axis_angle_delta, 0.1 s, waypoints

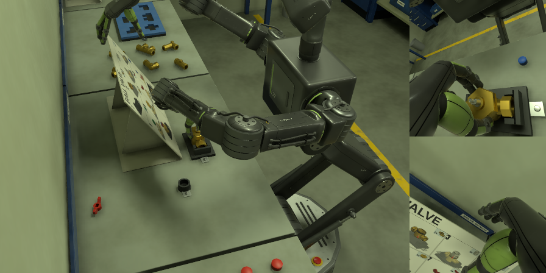R 560 -187 333, 0 0 -100, 100 0 0, 96, tips 15 -12 123, 21 106 124, 4 106 125, -13 107 122, -28 104 102. L 376 -5 64, 0 0 -100, 89 45 0, 46, tips 16 -17 124, 24 -80 126, 7 -77 126, -10 -40 58, -21 -40 53. Base. Camera 630 980 928, -20 -73 -66, -96 28 -1

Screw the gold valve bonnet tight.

right position: 0.0 0.0 0.0; thumb: 0.0 0.0 0.0
left position: 0.0 0.0 0.0; rotation: 0.01 0.01 -1.00 5.0; gripper: 3.2; thumb: 0.1 -1.9 -0.4; index: -0.1 1.2 -0.1; middle: 0.0 1.1 -0.2; ring: 0.0 -0.1 -0.2; little: 0.0 -0.1 -0.1
base: 0.0 0.0 0.0
